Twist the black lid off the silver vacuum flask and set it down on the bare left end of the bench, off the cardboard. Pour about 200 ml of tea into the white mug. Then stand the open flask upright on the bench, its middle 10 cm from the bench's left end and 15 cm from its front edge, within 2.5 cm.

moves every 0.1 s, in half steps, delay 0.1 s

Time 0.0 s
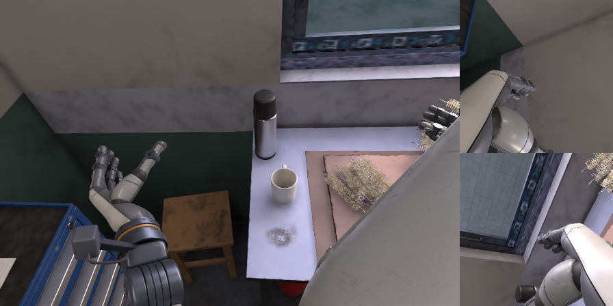C548 R592610360426488566558538572096t515488623i521606624m504606625r487607622l472604602e612567258 L452586328517483597594472479096t515512623i521394624m504394625r487393622l472396602e489602215

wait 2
R501502503498500499500 L499500502499500502500
R501506510494502499500 L497500510493502508500
R502512520488506500500 L493498521487504515500
R504520530480510498500 L491496532482510524500
R504528541472512496500 L492494542477514533500
R503532550468512496500 L495492545474518538500
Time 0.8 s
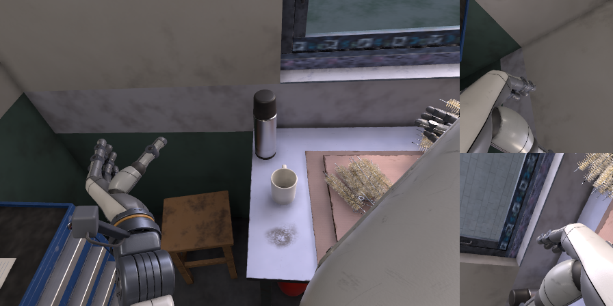C548 R593613364429495570562543566096t515488623i521606624m504606625r487607622l472604602e612568260 L451586332522494597595481477096t515512623i521394624m504394625r487393622l472396602e480602217

R501534554464512495500 L499490546473522540500
R496534555465512494500 L504488541474524541500
R491532557465510494500 L508486534476526542500
R482528559465506494500 L514484529479530541500
R474524557466502495500e510524575 L518482524482532540500
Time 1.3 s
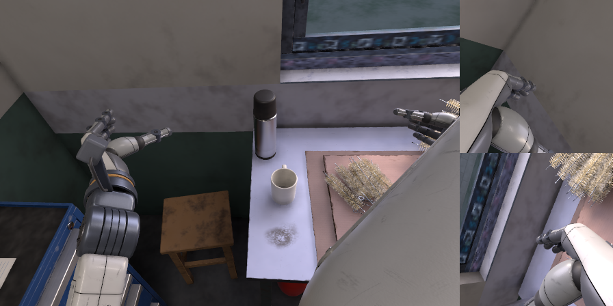C548 R592623379437521574570557543096t515488623i521606624m504606625r487607622l472604602e610578269 L452584343538528588591508459096t515512623i521394624m504394625r487393622l472396602e452592226

R466520555469496494500e517512583 L519478520486534540500
R459516552473490494500e517502588 L520476514489534540500
R451510553479484497500 L522476510491536541500
R447506548483480497500 L524474507495536541500
R444502546488476498500 L521472503497536542500
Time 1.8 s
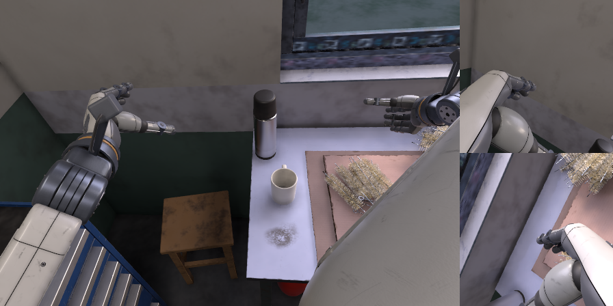C548 R582628393434542562570564531096t515488623i521606624m504606625r487607622l472604602e613581291 L457580348547555569566531431096t515512623i521394624m504394625r487393622l472396602e433572233

R443498543493474500500 L522472499498538540500
R444494542499472502500 L524470495500538539500
R442490541502470501500e501472570 L523468492503538539500
R447490536505470503500 L518470492505536535500
R457490531508474502500 L514474492505530531500
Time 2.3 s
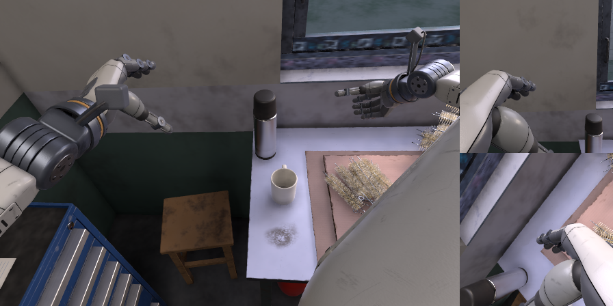C548 R565627404421545542561566545096t515488623i521606624m504606625r487607622l472604602e614576312 L463573347544573552523547415096t515512623i521394624m504394625r487393622l472396602e424550237

R462488527508478502500 L515478490506528526500
R466488522509480501500 L512480491507522525500e501444505
R472490521511482501500 L504480493508518523500e499512495
R473490519511482501500 L509484489505522519500e496540495
R472488521513482501500 L509482489507524520500
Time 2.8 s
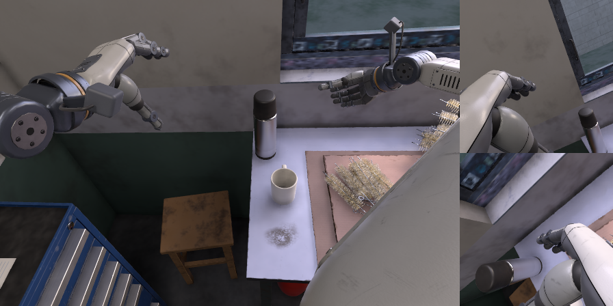C548 R555625411413540527548563562096t515488623i521606624m504606625r487607622l472604602e611572322 L466567344536581547490553416096t515512623i521394624m504394625r487393622l472396602e423535239

R468488523518480501500 L512476486510528527500
R463482529522476501500 L515470481513536533500
R462480531525474501500 L515468478515538534500
R464478530528476500500 L513468477518538533500
R468478528531478499500 L514466476521540533500
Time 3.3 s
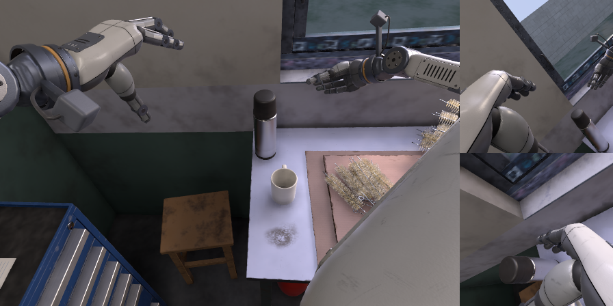C548 R545620417408535515533550580096t515488623i521606624m504606625r487607622l472604602e605576328 L469560340529584545454554429096t515512623i521394624m504394625r487393622l472396602e423540239

R473478526532480500500 L514468476522540531500
R475478527535480499500 L512466475522540531500
R478478527536484498500 L510466474522538531500
R483478525534486497500 L510466474523538529500
R486480524533488498500 L510468474524538527500e501488505
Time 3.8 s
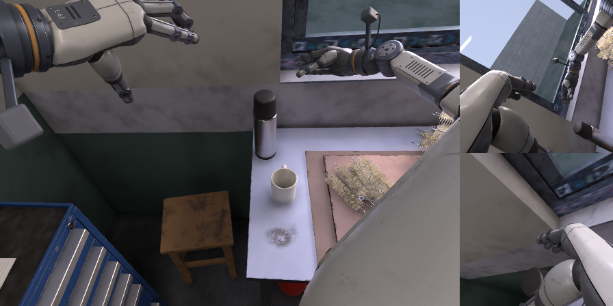C548 R537614424405532508516523596096t515488623i521606624m504606625r487607622l472604602e592584331 L472551333522582553418545464096t515512623i521394624m504394625r487393622l472396602e424541241

R488482521529492498500 L507474479520532521500
R492488514522496499500 L504480484514522515500
R496494507513498498500 L503488490508514509500
R498496503507498500500
hold
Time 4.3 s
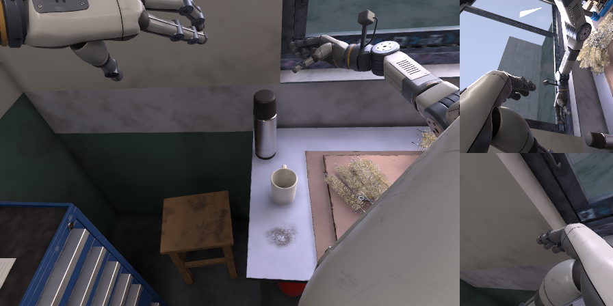C548 R534610429405531508509501600096t515488623i521606624m504606625r487607622l472604602e583585335 L474544328522577560406532493096t515512623i521394624m504394625r487393622l472396602e424539242

L500500500500500500500
hold
hold
R502502501 L500502500
R502510501e503508499 L500510500e500508500
R500518500e503520499 L500520500e500518500
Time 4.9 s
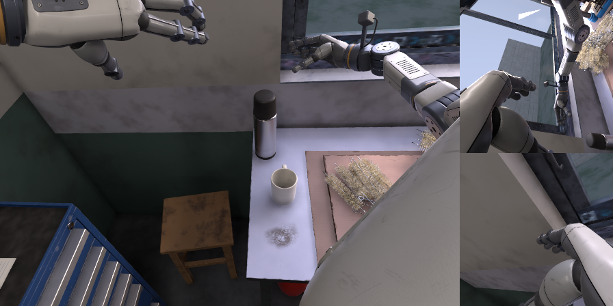C548 R534610429405531508508500600096t515488623i521606624m504606625r487607622l472604602e583585335 L474544328522577561405532494096t515512623i521394624m504394625r487393622l472396602e424539243

R500530500e501530498 L500528500e500530500
R500538500e500538500 L500536500e500538500
R500546500e498544499 L500546500e500544500
R500554500e495546501 L500554500e501550498
R500550500e495544501 L500552500e501548498
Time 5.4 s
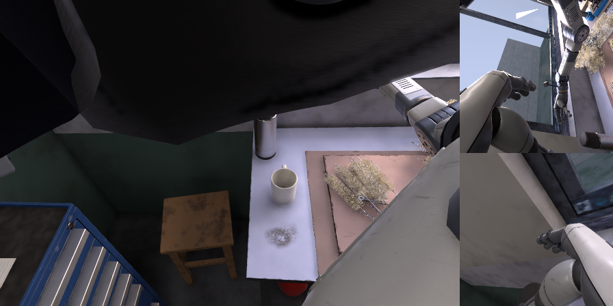C548 R534620429405531508508500600096t515488623i521606624m504606625r487607622l472604602e583594335 L474554328522577560405532494096t515512623i521394624m504394625r487393622l472396602e424548242

R500544500e498542499 L500544500e500542500
R500540500e500542500 L500540500e500542500
R500542500e500542500 L500540500e500542500
R500544500e500542500 L500544500e500542500
R499546502e500542500 L500544500e500544500
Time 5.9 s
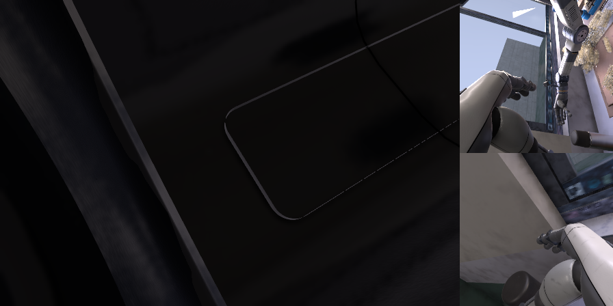C548 R534632429405531508508500600096t515488623i521606624m504606625r487607622l472604602e582605335 L474567328522577561405532494096t515512623i521394624m504394625r487393622l472396602e424560242

R499544502e500544500 L500544500e500544500
R500542500e501544498 L500544500e500544500
R500540500e501542498 L499540502e500542500
R500540500e501542498 L500540500e500542500
R500540500e501542498 L500540500e500542500
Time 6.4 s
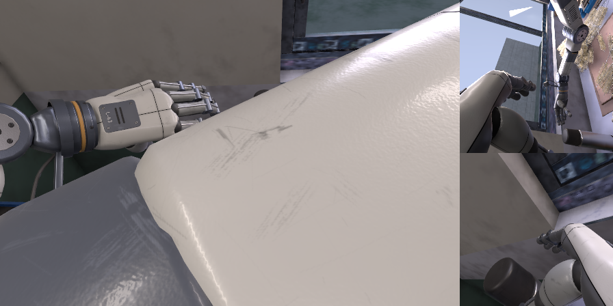C548 R534643429405531508508500600096t515488623i521606624m504606625r487607622l472604602e582617335 L474577328522577561405532494096t515512623i521394624m504394625r487393622l472396602e424572242

R500544500e500542500 L500544500e500544500
R500544500e500542500 L500542500e500542500
R500542500e500542500 L500542500e500542500
R500538500e501542498 L500540500e500540500
R500542500e501542498 L500542500e500542500
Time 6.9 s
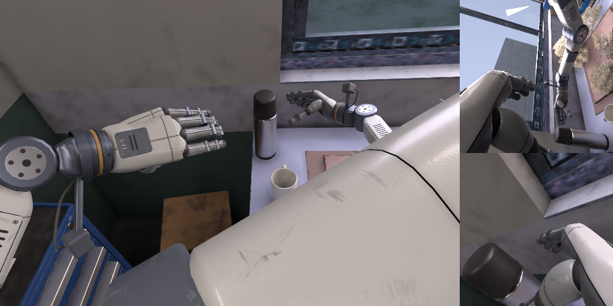C548 R534656429405531508508500600096t515488623i521606624m504606625r487607622l472604602e582629335 L474590328522577560405532494096t515512623i521394624m504394625r487393622l472396602e424583242

R500542500e500542500 L500542500e500542500
R502538501e503542499 L500538500e500540500
R500528500e508540498 L500528500e501534503
R500518500e506526497 L500518500e501522503
R500506500 L500506500
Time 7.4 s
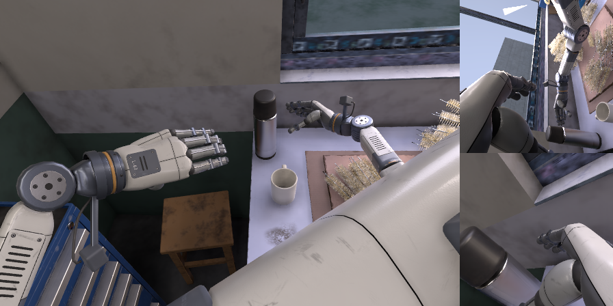C548 R534665429405531508509500600096t515488623i521606624m504606625r487607622l472604602e583640335 L474599328522577560406532494096t515512623i521394624m504394625r487393622l472396602e424594242

R500502500
hold
hold
hold
R496504500
R487508502
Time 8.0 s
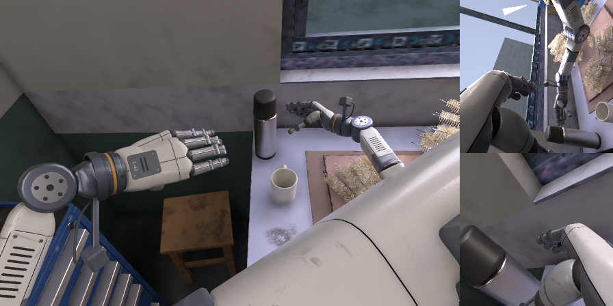C548 R534665429405531508508500600096t515488623i521606624m504606625r487607622l472604602e583641335 L474600328522577560405532494096t515512623i521394624m504394625r487393622l472396602e424595242

R467518504
R450528506
R439532506
R435530509
R435526509
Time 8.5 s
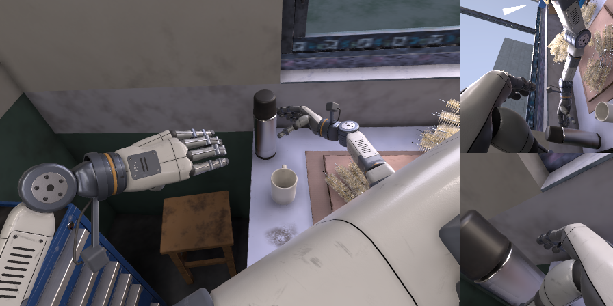C548 R524671430405531508508500600096t515488623i521606624m504606625r487607622l472604602e575642337 L474600328522577560405532494096t515512623i521394624m504394625r487393622l472396602e424595242

R438522508
R449518505
R460514505
R475510504
R486504504
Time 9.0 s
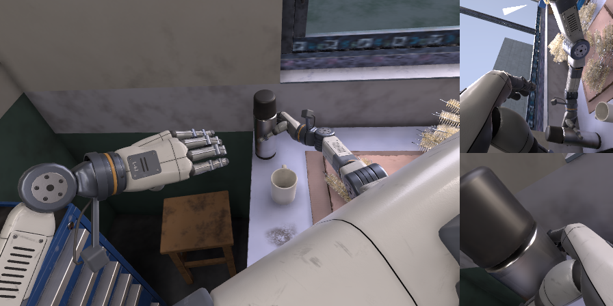C548 R509676431405531508508500600096t515488623i521606624m504606625r487607622l472604602e562639342 L474600328522577560405532494096t515512623i521394624m504394625r487393622l472396602e424595242

R493502500
hold
hold
Ri500495501m500495500r500495500l500497502
hold
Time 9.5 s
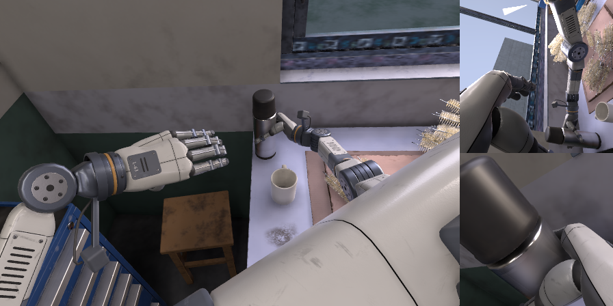C548 R507677432405531508508500600096t515487623i521606624m504606625r487607622l472604602e560638343 L474600328522577560405532494096t515512623i521394624m504394625r487393622l472396602e424595242

Ri500493501m500495500r500495500l500497502
Ri500494500m500495500r500495500l500496502
Ri500495500m500495500r500495500
Ri500496500m500495500r500495500l500497502
Ri500495500m500495500r500495500
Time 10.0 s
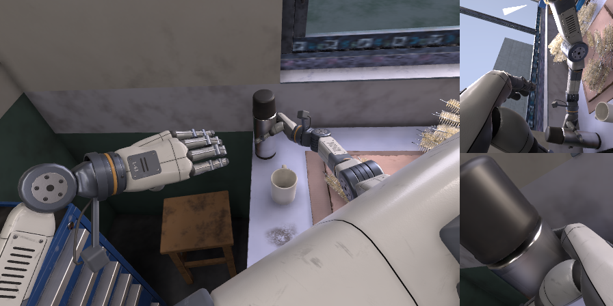C548 R507677432405531508508500600095t515487623i521596625m504598625r488598622l472599605e560638343 L474600328522577560405532494096t515512623i521394624m504394625r487393622l472396602e424595242

Ri500495500m500495500r500495500l500498501
Ri500495500m500495500r500495500l501495502
Ri500495500m500495500r500495500l500495502
Ri500495500m500495500r500495500l500495502
Ri500495500m500495500r500495500l500495501
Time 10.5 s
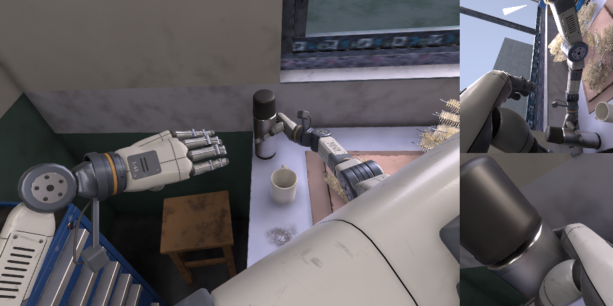C548 R507677432405531508508500600088t515487623i521589625m504591625r488591622l473592608e560638343 L474600328522577560405532494096t515512623i521394624m504394625r487393622l472396602e424595242

Ri500495500m500495500r500495500l500497501
Ri500495500m500495500r500495500l500501500
Ri500495500m500495500r500495500
Ri500495500m500495500r500495500
Ri500495500m500495500r500495500
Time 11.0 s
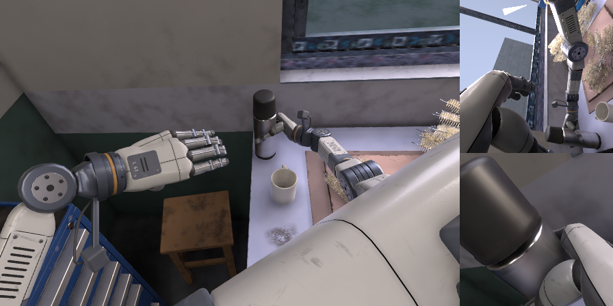C548 R507677432405531508508500600080t515487623i521581625m504583625r488583622l472590609e560638343 L474600328522577560405532494096t515512623i521394624m504394625r487393622l472396602e424595242

Ri500495500m500495500r500501500
Ri500499500m500495500r500501500
Ri500501500m500495500
Rm500495500
Rt500515504i500494499m500498499r500499500
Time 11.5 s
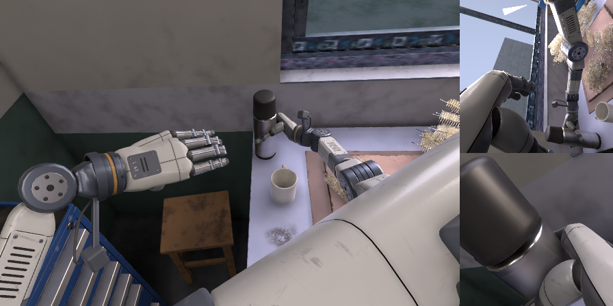C548 R507677432405531508508500600076t515487623i521578625m504577625r488583622l473590609e560638343 L474600328522577560405532494096t515512623i521394624m504394625r487393622l472396602e424595242

Rt501535505i500484497m500494498r500497500l500499500
Rt502552501i499475494m500489496r500494499l500498501
Rt502552498i499473493m500485495r500492499l500496501
Rt501546496r500492499
Ri500475494
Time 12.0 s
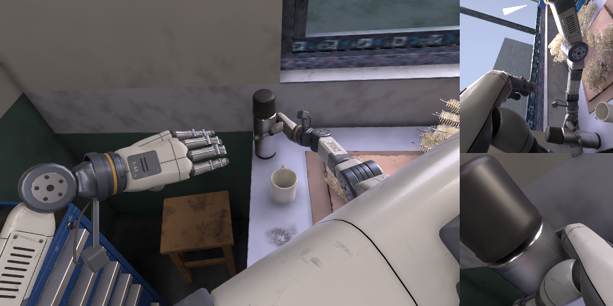C548 R507677432405531508508499600058t516504626i520576624m504577625r487582622l472589609e560638343 L474600328522577560405532494096t515512623i521394624m504394625r487393622l472396602e424595242

Rt500541496i500476495r501492499l500496501
hold
hold
Ri500475494
R501502503
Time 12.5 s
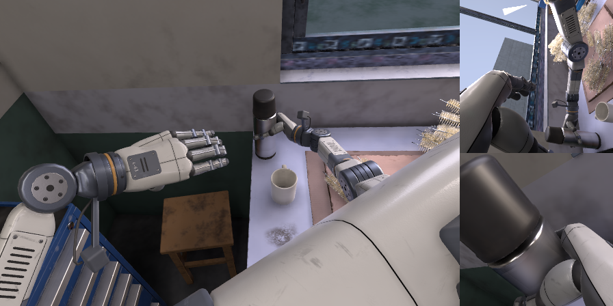C548 R507677432405530508508499600056t516505626i520575624m504577625r488582622l472588609e560638343 L474600328522577560405532494096t515512623i521394624m504394625r487393622l472396602e424595242

hold
hold
Rt499540496r500492499l501497501
hold
hold
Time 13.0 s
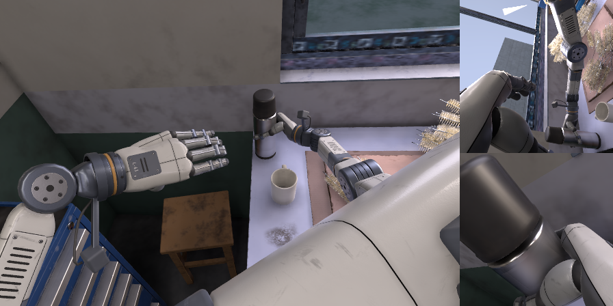C548 R507677432405530508508500600056t516505626i521575624m504576625r488582622l472588609e560637344 L474600328522577561405532494096t515512623i521394624m504394625r487393622l472396602e424595242

hold
R502498501
R503488499t498540496i499476495l500497501
R501472498
R501444494
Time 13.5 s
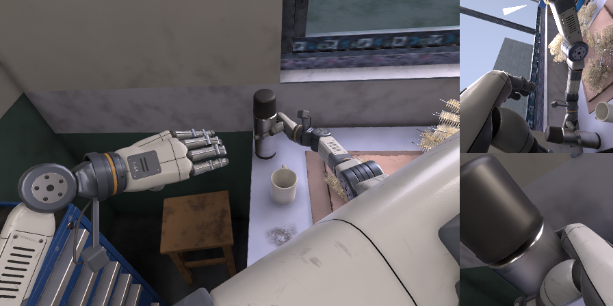C548 R508677432405531508508500600055t515505626i521575624m504576625r488582622l472589609e561639342 L474600328522577560405532494096t515512623i521394624m504394625r487393622l472396602e424595242

R498420487502496501500
R497406477500494500500
R495398469500492500500e577488494
R493406457500486500500e574480496 L503500499499502502500
R491422444499480502500e560480495 L507500500496504502500
